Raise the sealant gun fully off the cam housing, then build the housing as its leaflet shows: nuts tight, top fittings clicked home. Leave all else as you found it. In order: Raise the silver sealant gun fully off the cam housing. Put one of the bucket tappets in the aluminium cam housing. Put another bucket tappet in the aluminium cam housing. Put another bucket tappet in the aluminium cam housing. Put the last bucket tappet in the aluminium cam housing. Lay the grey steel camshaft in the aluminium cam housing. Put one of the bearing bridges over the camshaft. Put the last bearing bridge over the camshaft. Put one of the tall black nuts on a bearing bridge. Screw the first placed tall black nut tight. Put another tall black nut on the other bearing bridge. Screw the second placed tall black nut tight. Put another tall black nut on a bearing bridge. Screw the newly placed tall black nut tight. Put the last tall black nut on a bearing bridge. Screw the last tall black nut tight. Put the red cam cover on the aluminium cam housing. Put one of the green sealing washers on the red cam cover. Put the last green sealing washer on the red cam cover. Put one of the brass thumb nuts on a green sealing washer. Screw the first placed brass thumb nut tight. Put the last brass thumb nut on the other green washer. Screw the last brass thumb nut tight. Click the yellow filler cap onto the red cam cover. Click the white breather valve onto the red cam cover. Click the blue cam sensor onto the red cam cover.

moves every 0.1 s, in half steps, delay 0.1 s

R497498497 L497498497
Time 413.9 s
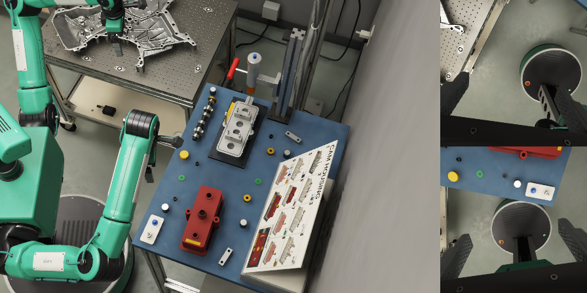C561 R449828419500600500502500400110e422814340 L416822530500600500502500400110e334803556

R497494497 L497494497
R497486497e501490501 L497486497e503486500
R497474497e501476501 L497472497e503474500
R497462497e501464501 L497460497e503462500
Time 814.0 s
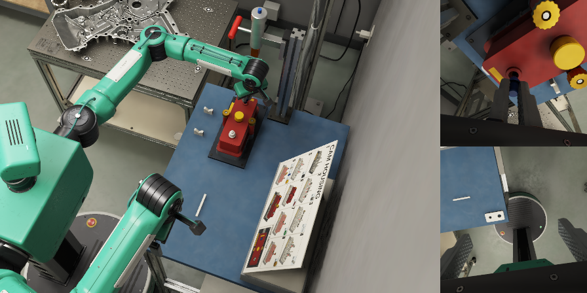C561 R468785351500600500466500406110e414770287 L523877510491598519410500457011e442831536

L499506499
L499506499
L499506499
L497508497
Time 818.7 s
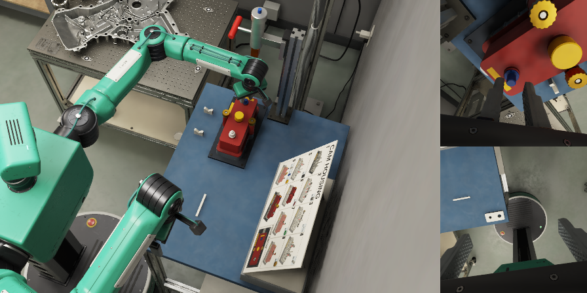C561 R468785351500600500466500406110e414770287 L522875509492598518409500458024e442831536

L423430466490500496500
L411446459489500494540
L406458458487500496540
L405464460486500494540
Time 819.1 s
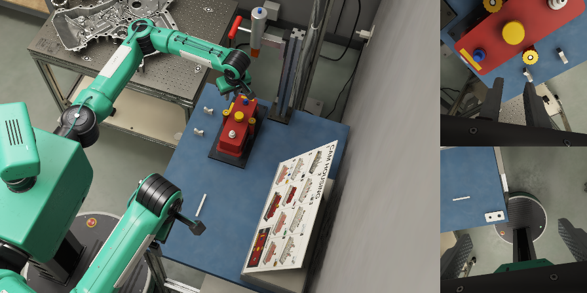C561 R468785351500600500466500406110e414770287 L507862502496599511409501458037e432829541

L412470461487500496540
L422474462487500496540
L439480468490500499523
L450484476493500499500
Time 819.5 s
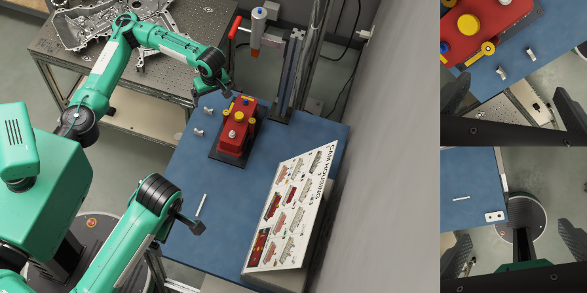C561 R468785351500600500466500406110e414771287 L490856495499600503409501458110e420827546

L467490485496500499500
L479494490
L490496493497500500500
hold
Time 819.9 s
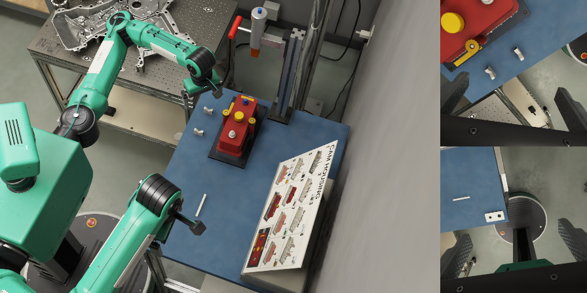C561 R468785351500600500466500406110e414771287 L484855492500600500409500458110e415827548

hold
L497498500
hold
hold
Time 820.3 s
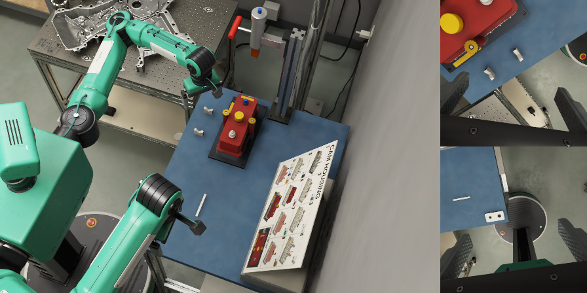C561 R468785351500600500466500406110e414771287 L484855492500600499409500458110e414827548

hold
hold
hold
hold
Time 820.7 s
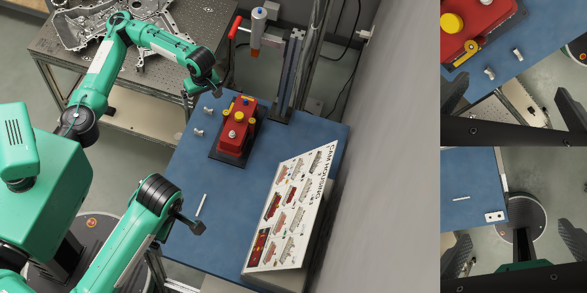C561 R468785351500600500466500406110e414771287 L484855492500600499409500458110e414827548

done
